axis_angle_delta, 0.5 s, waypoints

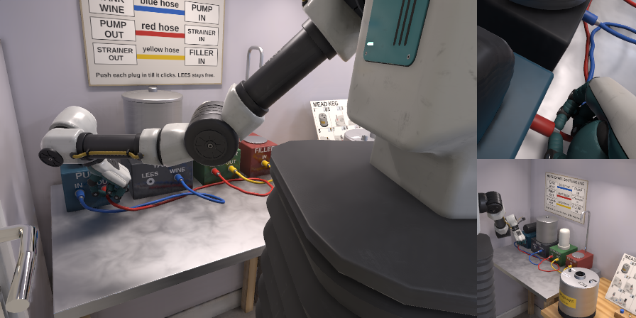R 482 -443 39, 31 -10 -94, -88 -39 -25, 0, tips 17 36 106, 19 54 108, 7 44 63, -10 42 57, -22 41 52. Base. Camera 234 284 433, -11 -93 -35, -99 9 6

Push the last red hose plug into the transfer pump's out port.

position: 0.6 -1.5 0.3; rotation: -0.67 -0.37 -0.64 1.4; gripper: 0.0; thumb: 0.2 2.0 -1.3; index: 0.4 -2.0 -1.4; middle: 0.0 0.0 0.0; ring: -0.1 0.1 -0.1; little: 0.0 0.0 0.0
base: 0.0 0.0 0.0
